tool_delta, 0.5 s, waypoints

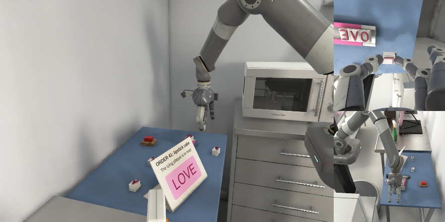R 160 372 973, 1 100 4, 35 -4 94, 24, tips 0 -26 175, 30 95 176, 0 21 177, -30 104 173. Base. Camera 454, -1 30 95, 100 2 0

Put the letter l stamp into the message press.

R517490500500498577485t500518493i500500500m500473488r500503498 B500500500
